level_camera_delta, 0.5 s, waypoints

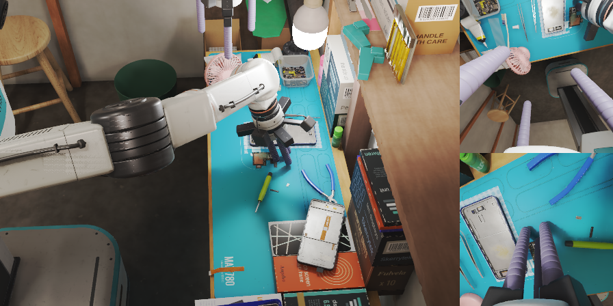R 115 963 844, 31 95 -1, 45 -16 -88, 21. L -17 733 1008, 0 100 0, 4 0 -100, 116. Camera 980, -1 75 66, 100 1 0

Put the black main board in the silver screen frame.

R472502499500500500501 L500500500500500500500
